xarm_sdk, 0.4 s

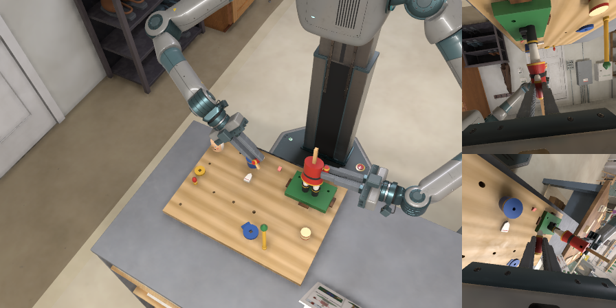R 539 -55 985, -1 73 -68, -29 65 70, 17. L 514 172 1031, 5 -100 -8, 100 5 1, 17. Base. Camera 1194 330 2101, -46 -34 -82, -51 86 -7
right.set_servo_cartesian([539.3, -54.8, 984.6, 134.3, 12.0, -168.0])
right.set_gripper_position(110)
left.set_servo_cartesian([514.0, 171.6, 1030.9, 174.1, 85.1, 86.9])
left.set_gripper_position(112)
base.move(0.0, 0.0, 0.0)

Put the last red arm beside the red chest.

right.set_servo_cartesian([527.8, 7.9, 1008.4, 140.0, 45.4, -138.9])
right.set_gripper_position(0)
left.set_servo_cartesian([514.2, 171.4, 1030.5, 174.3, 85.0, 87.1])
left.set_gripper_position(3)
base.move(-0.1, -0.1, 0.0)
